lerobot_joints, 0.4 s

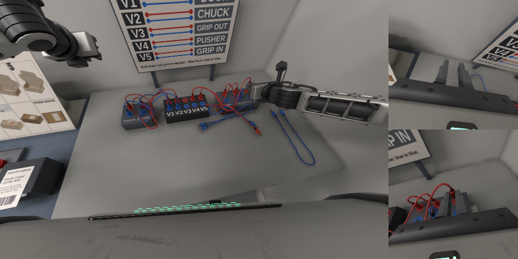R joints 65 64 -93 106 1 -34 -93, 567 -280 88, 87 13 -47, 14 -99 0, 11. L joints 98 64 -97 114 47 -67 -109, 555 300 238, 75 13 -64, 17 -98 0, 23. Torso joints 426. Base. Head -3 57. Camera 110 -4 465, 54 -3 -84, -6 -100 0
{"right_j1.pos": 65.0, "right_j2.pos": 64.3, "right_j3.pos": -92.9, "right_j4.pos": 105.5, "right_j5.pos": 0.9, "right_j6.pos": -33.9, "right_j7.pos": -93.1, "right_grip.pos": 10, "left_j1.pos": 98.3, "left_j2.pos": 63.9, "left_j3.pos": -97.2, "left_j4.pos": 114.2, "left_j5.pos": 47.2, "left_j6.pos": -66.6, "left_j7.pos": -109.3, "left_grip.pos": 21, "t1.pos": 426.0, "forward.pos": 0.0, "left.pos": 0.0, "turn_left.pos": 0.0, "pan.pos": -3.4, "tilt.pos": 57.3}

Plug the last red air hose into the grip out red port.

{"right_j1.pos": 64.9, "right_j2.pos": 64.2, "right_j3.pos": -92.9, "right_j4.pos": 105.5, "right_j5.pos": 0.9, "right_j6.pos": -33.9, "right_j7.pos": -93.1, "right_grip.pos": 0, "left_j1.pos": 98.3, "left_j2.pos": 63.9, "left_j3.pos": -97.2, "left_j4.pos": 114.2, "left_j5.pos": 47.2, "left_j6.pos": -66.6, "left_j7.pos": -109.3, "left_grip.pos": 21, "t1.pos": 426.0, "forward.pos": 0.0, "left.pos": 0.0, "turn_left.pos": 0.0, "pan.pos": -3.3, "tilt.pos": 57.2}
